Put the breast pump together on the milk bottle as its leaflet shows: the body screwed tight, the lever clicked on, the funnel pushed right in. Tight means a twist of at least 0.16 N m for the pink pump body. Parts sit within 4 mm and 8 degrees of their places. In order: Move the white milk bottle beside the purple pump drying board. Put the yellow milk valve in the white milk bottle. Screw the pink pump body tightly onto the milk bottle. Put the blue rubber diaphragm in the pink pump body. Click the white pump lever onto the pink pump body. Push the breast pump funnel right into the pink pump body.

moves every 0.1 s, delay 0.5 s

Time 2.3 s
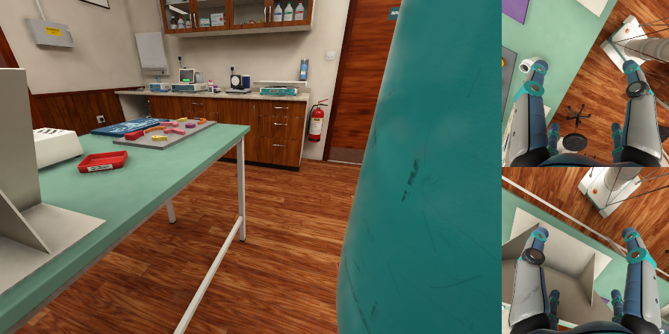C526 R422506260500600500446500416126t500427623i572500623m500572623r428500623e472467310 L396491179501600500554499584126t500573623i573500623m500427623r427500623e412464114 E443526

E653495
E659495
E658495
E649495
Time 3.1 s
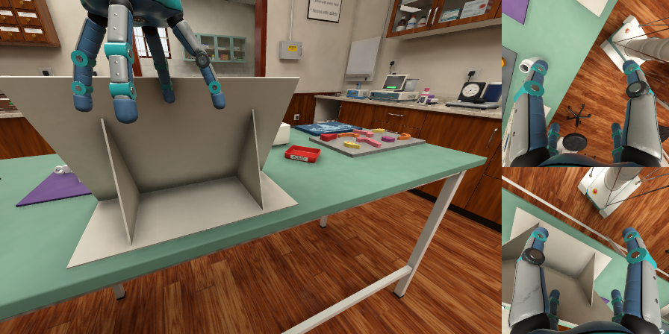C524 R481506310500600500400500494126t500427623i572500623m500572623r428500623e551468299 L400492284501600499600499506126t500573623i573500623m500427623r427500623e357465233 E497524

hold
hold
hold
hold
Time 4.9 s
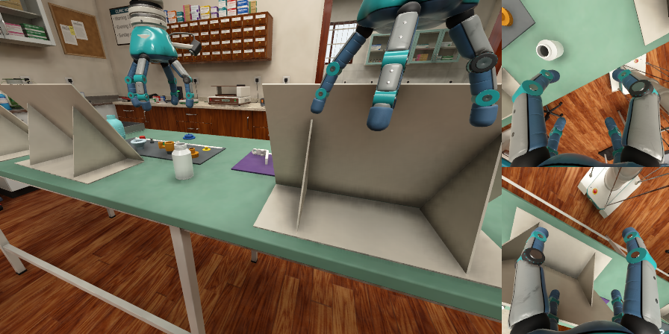C523 R537507305500600500419500558126t500427623i572500623m500572623r428500623e585469253 L454511360500600499600500499097t500557624i553500624m500447624r447500624e393469323 E536523

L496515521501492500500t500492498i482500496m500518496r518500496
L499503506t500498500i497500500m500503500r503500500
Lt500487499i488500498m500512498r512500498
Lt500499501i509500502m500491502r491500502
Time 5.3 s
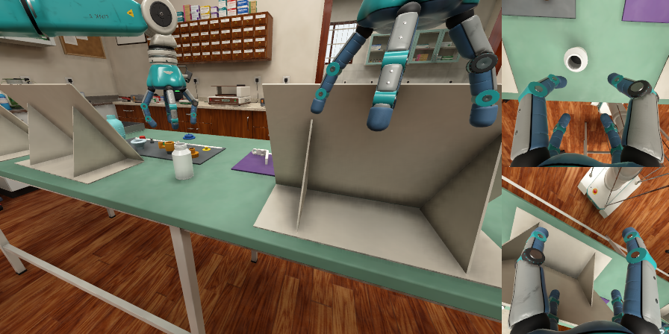C523 R537507305500600500419500558126t500427623i572500623m500572623r428500623e585469253 L451524378501600499586500551078t500549624i543500623m500457624r457500624e399477328 E536523

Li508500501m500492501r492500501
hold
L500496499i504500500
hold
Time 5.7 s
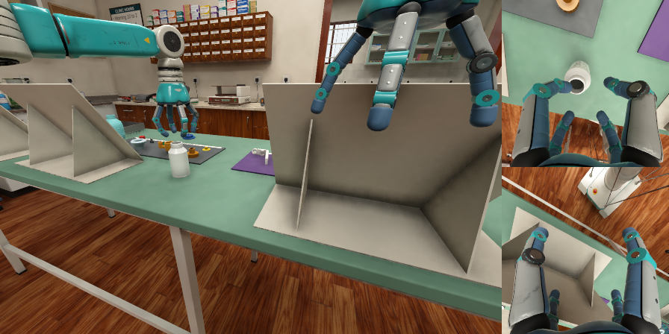C523 R537507305500600500419500558126t500427623i572500623m500572623r428500623e585469252 L449532388501600500577500564061t500542622i532500622m500468622r468500622e405482331 E536523

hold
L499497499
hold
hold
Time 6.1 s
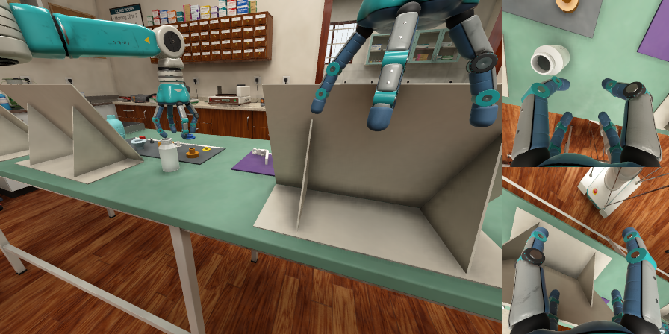C523 R537507305500600500419500558126t500427623i572500623m500572623r428500623e585469252 L449532388501600500577499564066t500540623i540500623m500461623r461500623e405482331 E536523

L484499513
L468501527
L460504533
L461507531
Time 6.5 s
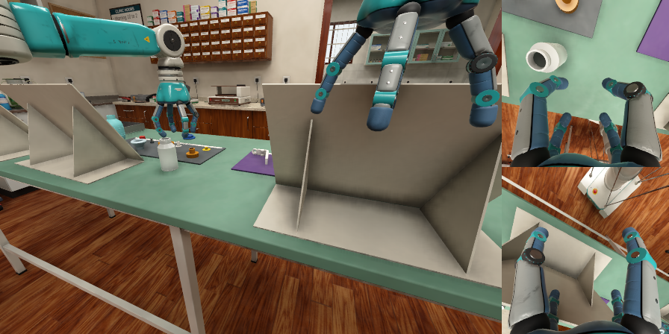C523 R537507305500600500419500558126t500427623i572500623m500572623r428500623e585469253 L449531388501600500577499564068t500541623i541500623m500459623r459500623e405481331 E536523

L475518519
L491528506
L497520499
L499505499
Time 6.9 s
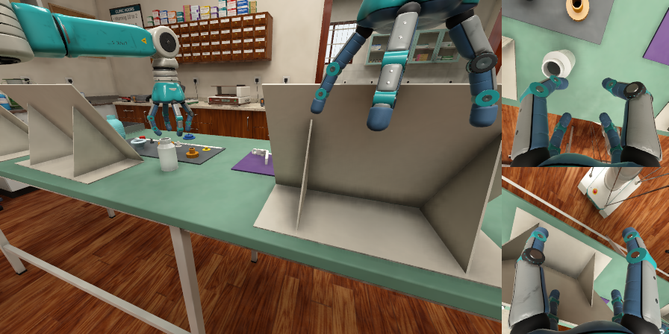C523 R537507305500600500419500558126t500427623i572500623m500572623r428500623e585469253 L442531394501600500577499564068t500541623i541500623m500459623r459500623e406481331 E536523

hold
hold
Lt500495500i496500500m500504500r504500500
L501498500t500488500i488500500m500512500r512500500
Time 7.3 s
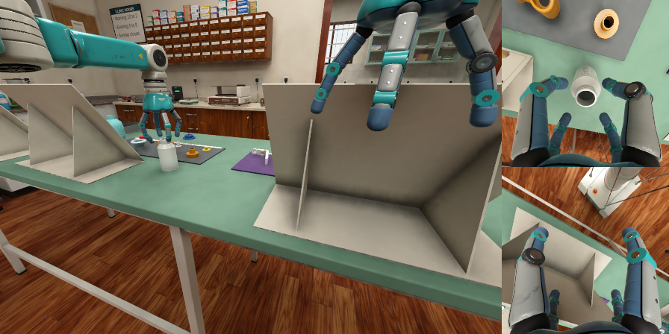C523 R537507305500600500419500558126t500427623i572500623m500572623r428500623e585469253 L432540402501600500577499564068t500541623i541500623m500459623r459500623e410484333 E536523

Lt500488500i488500500m500512500r512500500
Lt500487500i488500500m500512500r512500500
Lt500487500i488500500m500513500r513500500
Lt500487500i488500500m500512500r512500500
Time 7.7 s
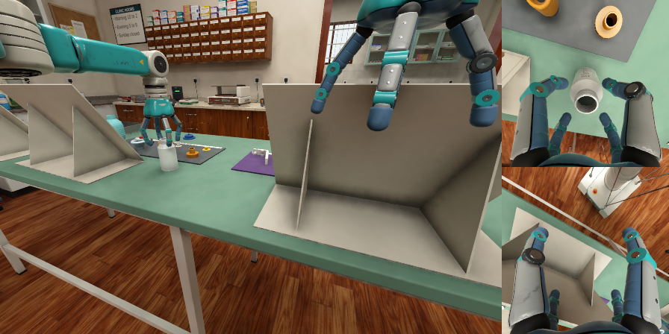C523 R537507305500600500419500558126t500427623i572500623m500572623r428500623e585469253 L431542402501600500577499564068t500541623i541500623m500459623r459500623e410485333 E536523

Lt500487500i487500500m500513500r513500500
L500495499t500499499i489500499m500501499r513500499
L501480497t500493496i492500496m500510495r508500496
L505464492500501500500t500488493i485500491m500519490r515500491
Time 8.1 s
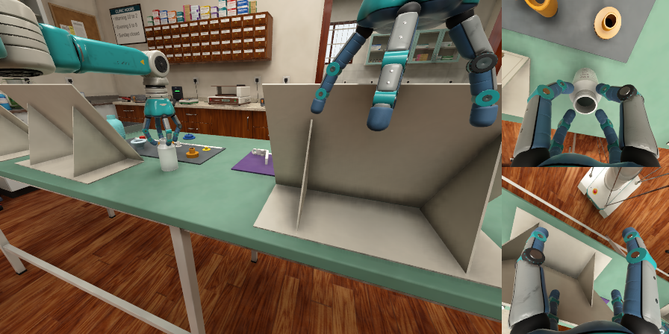C523 R537507305500600500419500558126t500427623i572500623m500572623r428500623e585469253 L432542403501600500577499564044t500528624i530500623m500470623r470500623e411485333 E536523

L513461477500504500500t500483491i478500487m500524487r520500487
L521467463500507499500t500484492m500523488
L523473458499509500500i479500489m500523489r518500490
L524474458499509500500t500486493m500522490
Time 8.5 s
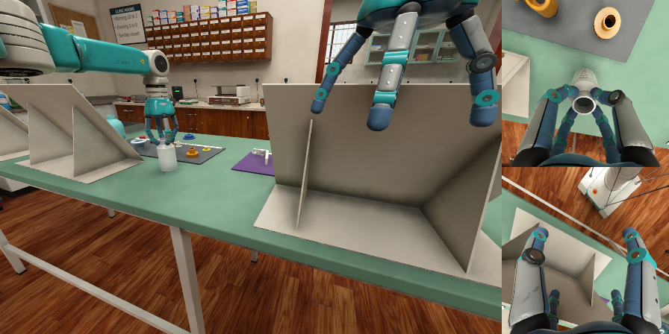C523 R537507305500600500419500558126t500427623i572500623m500572623r428500623e585469253 L432541403501600500577499564030t500519626i522500625m500476626r479500625e411485333 E536523

L526475457500509500500
L526476456500510500500
L525476456499510499500
L525475457499510499500
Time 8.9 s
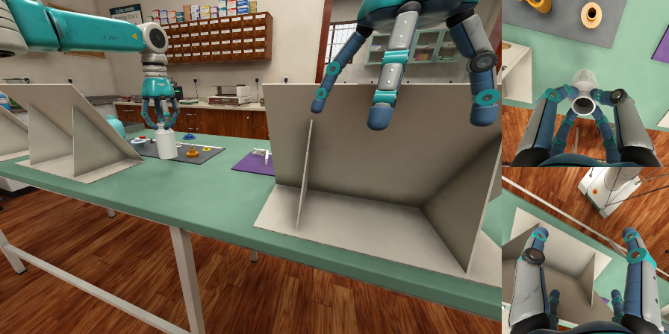C523 R537507305500600500419500558126t500427623i572500623m500572623r428500623e584469253 L438527394501600501580499559028t500518623i522500624m500477623r481500623e402478330 E536523

L526475457499510500500
L526476457499509500500
L526477457499509500500
L526476457499510500500e513491507
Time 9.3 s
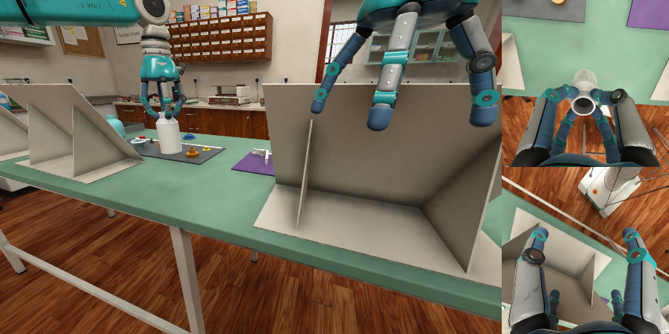C523 R537507305500600500419500558126t500427623i572500623m500572623r428500623e585469253 L449517375500600501588499547028t500518623i522500624m500477624r481500623e396472326 E536523

L527476456500509499500i479499489m501522490r517499492e515486507
L526476456500508499500i479499489m501522490r517499492e517483507
L525477457499506500500i479499489m501522490r517499492e521481508
L522479461499504500500i478499488m502522489r518499491e524486509
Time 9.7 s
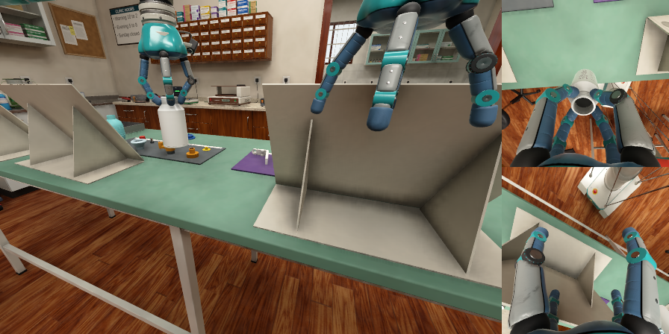C523 R537507305500600500419500558126t500427623i572500623m500572623r428500623e584469253 L460507356500600500594499534028t500518623i522500624m500477624r481500623e396469326 E536523

L513486477i478499488m502522489r518499491e515494506
Li479499489m502522489r518499491e505496501
L499499499i479499489m502522489r518499491
L499498499i479498489m502522489r518498491
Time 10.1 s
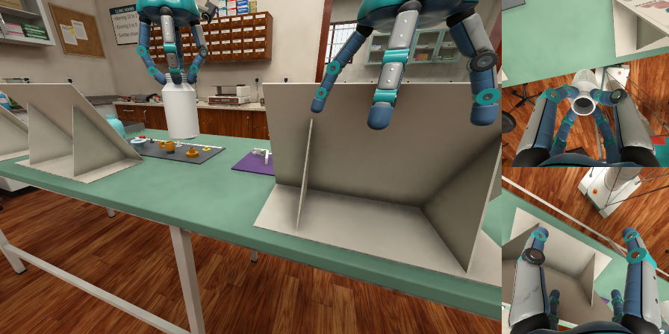C523 R537506305500600500419500558126t500427623i572500623m500572623r428500623e584468253 L472497337501600500598499520028t500518623i522500624m500477624r481500623e403463329 E536523

Li479498488m502522489r517498491
Li478498488m502522489r517498491 B499500495
Li478498489m502522489r517498491 B496500485
Li479498489m502522489r517498491 B493500472
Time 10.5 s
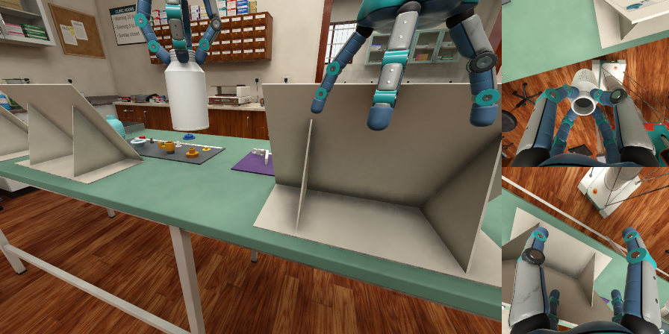C523 R537507305500600500419500558126t500427623i572500623m500572623r428500623e584469253 L478491327501600500599500517028t500518623i521500623m500477623r481500623e410459332 E536523

L500498498i479498489m502522489r517498491 B491499461
Li479498489m502522489r517498491 B488498452
R501499500 Li479498489m502522489r517498491 B486497442
Li478498489m503522489r517498491 B484496432
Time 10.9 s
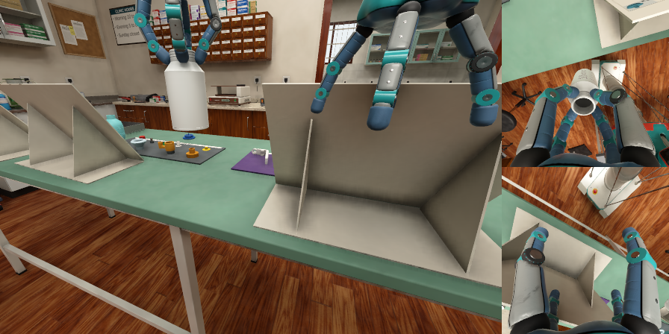C523 R537507305500600500419500558126t500427623i572500623m500572623r428500623e584468252 L478491327501600499599499517028t500518623i521500623m500477623r481500623e409459331 E536523

L501498499i478498489m503522489r517498491 B482495423
R500498499 Li478498489m503522489r517498492 B482493413
Li478498489m503522489r517498492 B481492403
R501499499 L501499500i478498489m503522489r517498492 B481490396
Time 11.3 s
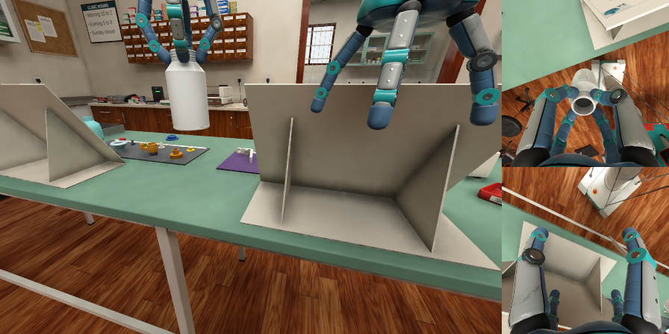C523 R537506305500600500419500558126t500427623i572500623m500572623r428500623e585469253 L479491327501600499599499517028t500518623i522500623m500477623r481500623e410459332 E536523

Li478498489m503522489r517498492 B482489395
Li478498489m503522489r517498492 B482486397
Li478498489m503522489r517498492 B483484399
L500498499i478498489m503522489r517498492 B485482404
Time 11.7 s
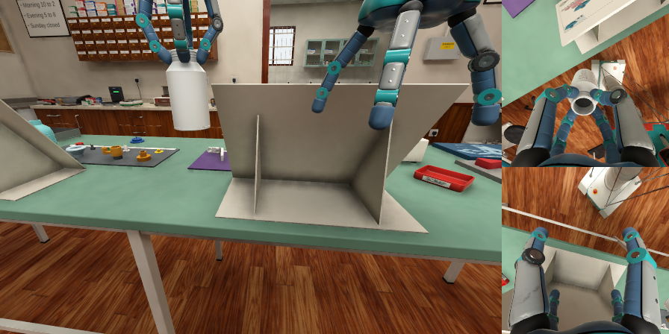C523 R538506305501600500419500558126t500427623i572500623m500572623r428500623e585469253 L479491327501600499599499517028t500518623i522500623m500477623r481500623e410459332 E536523

Li478498489m503522489r517498492 B486480411
Li478498489m503522489r517497492 B487479418
Lt501486493i478498489m503522489r517497492 B489477427
Li478497489m503523489r517497492 B491475439
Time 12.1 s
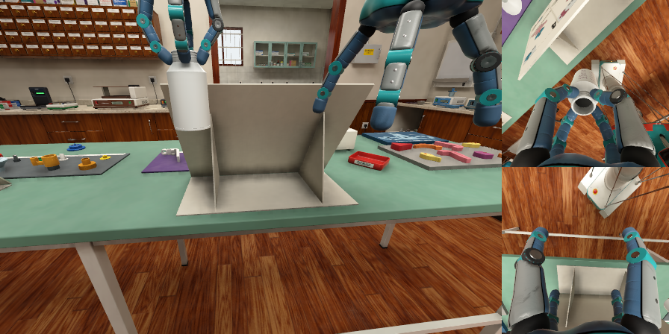C523 R538506305500600500419500558126t500427623i572500623m500572623r428500623e585469252 L479492327501600499599499517028t500518623i522500623m500477623r481500623e410459332 E536523

Li478497488m503523489r516497492 B493473453
L499499500i478497488m503523489r516497492 B496471469
R498498500 L498498499i478497488m503523489r516497492
Li478497488m503523489r516497492
